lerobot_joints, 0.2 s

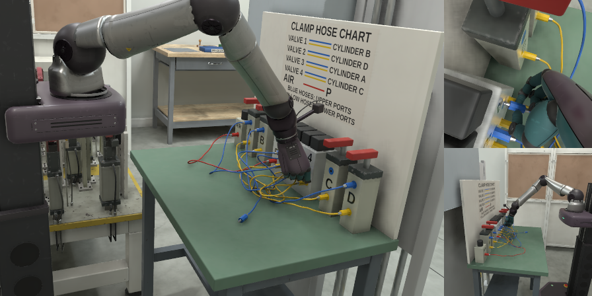R joints 53 71 47 89 92 -35 -30, 623 -180 937, 51 46 -73, -9 -81 -58, 2, tips 16 34 106, 19 57 109, 6 45 63, -11 43 56, -22 42 51. Torso joints 846. Base. Camera -162 -1027 1393, 49 81 -33, 86 -50 7
{"j1.pos": 52.9, "j2.pos": 71.4, "j3.pos": 46.7, "j4.pos": 88.9, "j5.pos": 91.6, "j6.pos": -34.6, "j7.pos": -30.3, "grip.pos": 2, "thumb_x.pos": 16.5, "thumb_y.pos": 33.9, "thumb_z.pos": 106.4, "index_x.pos": 19.2, "index_y.pos": 57.0, "index_z.pos": 109.4, "middle_x.pos": 6.2, "middle_y.pos": 45.0, "middle_z.pos": 62.8, "ring_x.pos": -10.6, "ring_y.pos": 43.5, "ring_z.pos": 56.0, "little_x.pos": -22.3, "little_y.pos": 42.0, "little_z.pos": 50.8, "t1.pos": 846.5, "forward.pos": 0.0, "left.pos": 0.0, "turn_left.pos": 0.0}

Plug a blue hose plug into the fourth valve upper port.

{"j1.pos": 53.0, "j2.pos": 71.0, "j3.pos": 47.2, "j4.pos": 88.8, "j5.pos": 92.5, "j6.pos": -35.1, "j7.pos": -31.1, "grip.pos": 0, "thumb_x.pos": 17.9, "thumb_y.pos": 39.6, "thumb_z.pos": 104.2, "index_x.pos": 20.1, "index_y.pos": 49.9, "index_z.pos": 105.3, "middle_x.pos": 6.2, "middle_y.pos": 45.0, "middle_z.pos": 62.9, "ring_x.pos": -10.7, "ring_y.pos": 43.5, "ring_z.pos": 56.0, "little_x.pos": -21.6, "little_y.pos": 42.1, "little_z.pos": 51.4, "t1.pos": 846.5, "forward.pos": 0.2, "left.pos": 0.0, "turn_left.pos": 0.0}
